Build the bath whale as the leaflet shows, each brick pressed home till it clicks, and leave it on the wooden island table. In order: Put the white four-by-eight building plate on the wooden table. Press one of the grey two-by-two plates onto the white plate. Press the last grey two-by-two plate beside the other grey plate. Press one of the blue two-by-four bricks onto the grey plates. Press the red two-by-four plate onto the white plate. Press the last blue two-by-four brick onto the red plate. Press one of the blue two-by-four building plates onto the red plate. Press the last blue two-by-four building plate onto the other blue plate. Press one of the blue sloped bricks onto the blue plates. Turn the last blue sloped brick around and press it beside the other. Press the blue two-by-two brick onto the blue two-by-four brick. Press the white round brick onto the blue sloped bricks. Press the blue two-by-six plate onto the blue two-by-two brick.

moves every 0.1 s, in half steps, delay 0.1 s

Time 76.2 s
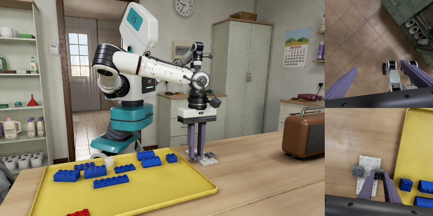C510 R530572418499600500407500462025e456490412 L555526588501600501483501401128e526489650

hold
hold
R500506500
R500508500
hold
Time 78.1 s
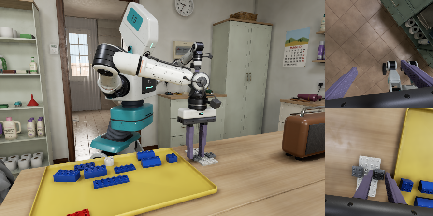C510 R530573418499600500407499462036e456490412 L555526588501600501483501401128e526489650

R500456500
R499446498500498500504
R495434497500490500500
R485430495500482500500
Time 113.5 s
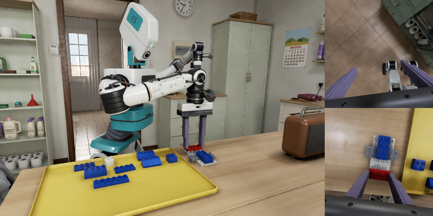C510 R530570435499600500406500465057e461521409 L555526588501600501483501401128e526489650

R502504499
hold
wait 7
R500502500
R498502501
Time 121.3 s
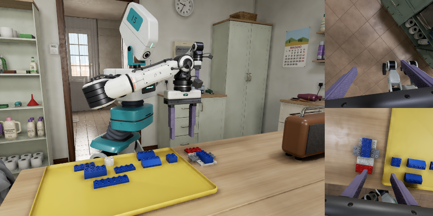C510 R518558429500600500407500464068e449516406 L555526588501600501483501401128e526489650

R436500462
R439500463
R436500462
R432500464500498503500
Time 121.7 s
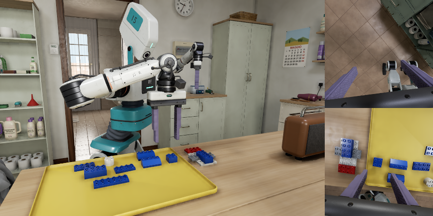C510 R502558419500600500407500464068e433516406 L555526588501600501483501401128e526489650

R432498464
R436496462
R436498462
R433500462
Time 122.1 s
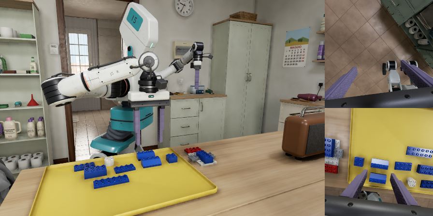C510 R487558411500600500407500463068e417515409 L555526588501600501483501401128e526489650

R431500462
R431500462500498500500
R431500462e442502531
R429500463
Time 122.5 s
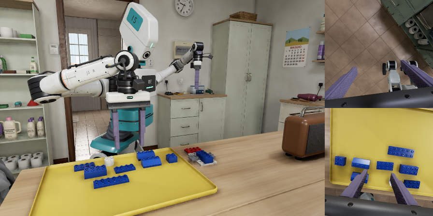C510 R473558403500600500407500462068e401513415 L555526588501600501483501401128e526489650

R431500462e449480536
R435502461e455464536
R440504464
R447510466
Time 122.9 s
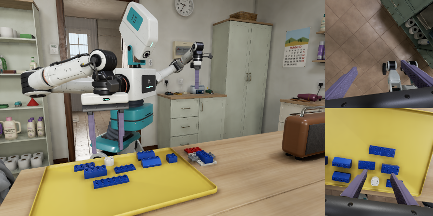C510 R456558394500600500407500462068e390510423 L555526588501600501483501401128e526488650

R464522476
R481534487
R493532495
R499522498
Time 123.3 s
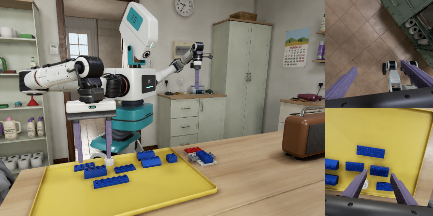C510 R450563390500600500407500462068e385509427 L555526588501600501483501401128e526488650

R500512500
hold
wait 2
R500502500
R500506500500498500500
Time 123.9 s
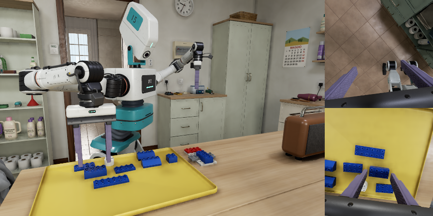C510 R449566389500600500407500462068e384508428 L555526588501600501483501401128e526488650

R501508502
R501508502
R500508500
R500510500
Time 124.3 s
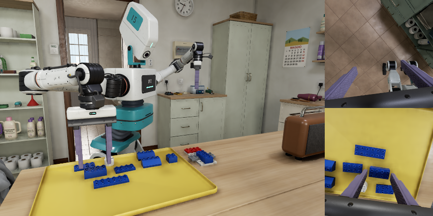C510 R450567390500600500408500461068e384508428 L555526588501600501483501401128e526488650

R500510500
R500508500
R500506500
R500506500
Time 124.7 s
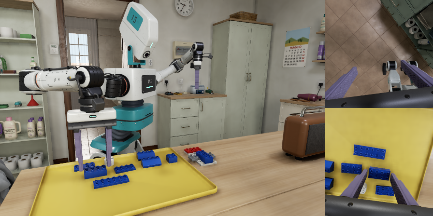C510 R450569390500600500408500461068e384508428 L555526588501600501483501401128e526488650

hold
hold
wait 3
R502502499500500500460
R502502499500500500460
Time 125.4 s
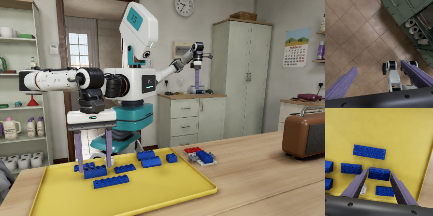C510 R450570390500600500408500461068e384508428 L555526588501600501483501401128e526488650

R500500500501500502460
hold
R500500500500500500490
R500500500500500500490
R500500500500500500490
hold
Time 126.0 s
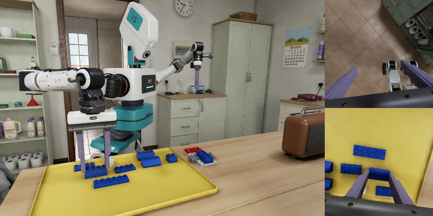C510 R450570389499600500408499462057e385508428 L555526588501600501483501401128e526488650

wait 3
R500486500
R500470500
R501456502
R505446503
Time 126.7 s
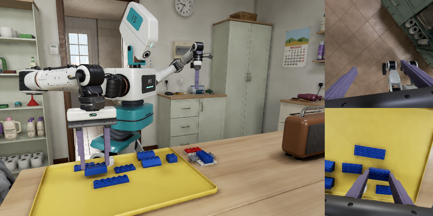C510 R450568389499600500408499462057e385508428 L555526588501600501483501401128e526488650

R522450510e518488487
R543462519
R560480527
R569494531500502500500
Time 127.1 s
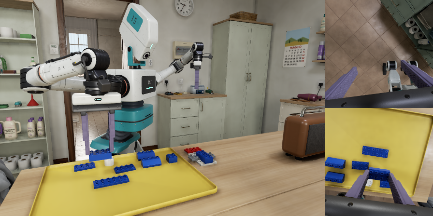C510 R455557392499600500408499462057e389507425 L555526588501600501483501401128e526489650

R570500532
R568500534
R568502534
R570502532
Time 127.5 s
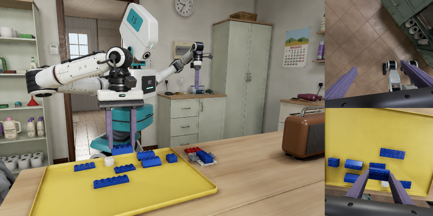C510 R470556399499600500407499462057e399509417 L555526588501600501483501401128e526489650

R569500531
R567500532502502499500
R567500532
R569502531e572518480
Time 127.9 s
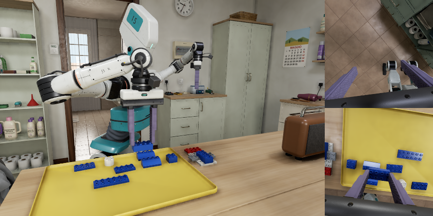C510 R485556406499600500407499463057e414514410 L555526588501600501483501401128e526489650

R569500531499500498500
R567500532
R570500532e579516493
R570500532500502500500
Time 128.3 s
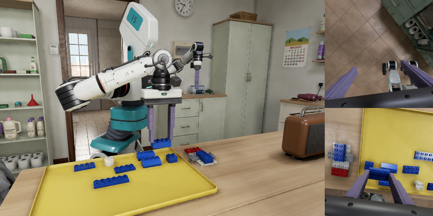C510 R500556413499600500407499463057e431518406 L555526588501600501483501401128e526489650

R570500532e575502502
R569500531e566488504
R567498532e561480506
R566498531e556478510 Le500500500
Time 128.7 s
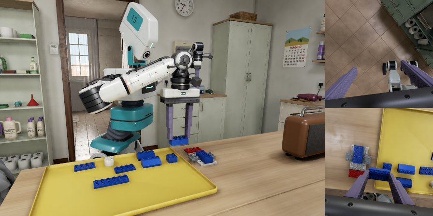C510 R514556420498600500407499464057e449519406 L555526588501600501483501401128e526489650

R562502529e550476512
R557506527500502497500e546474513
R543518519
R522530510
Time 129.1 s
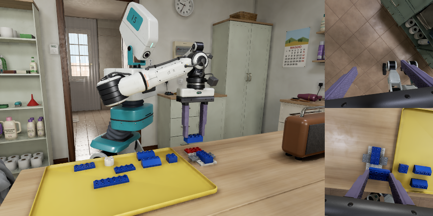C510 R529556426499600500407499464057e461513409 L555526588501600501483501401128e526489650

R508530503
R501524502
R498514501
hold
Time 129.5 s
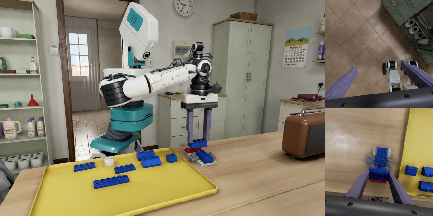C510 R533562428500600500406500465057e462515409 L555526588501600501483501401128e526489650

hold
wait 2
R500502500
R500504500
R500506500
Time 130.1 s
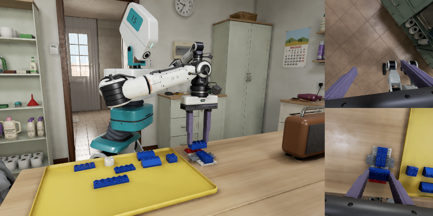C510 R533563429500600500406500465057e462515409 L555526588501600501483501401128e526489650

R500508500
R500508500
R500508500
R499508498
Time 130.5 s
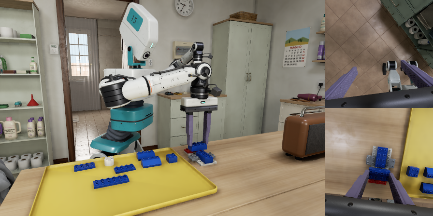C510 R533565429500600500406500465057e462516409 L555526588501600501483501401128e526489650

R499508498
R500506500
R500504500
hold
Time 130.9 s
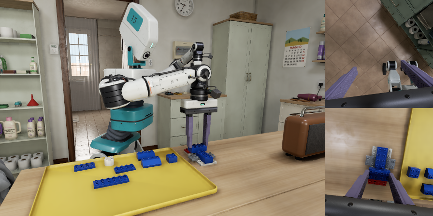C510 R533566428500600500406500465057e461516409 L555526588501600501483501401128e526489650

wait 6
R500502500
R502504499
R502506499
hold
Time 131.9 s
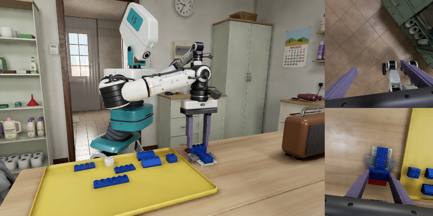C510 R533567428500600500406500465057e461517409 L555526588501600501483501401128e526489650

R500504500
hold
hold
hold
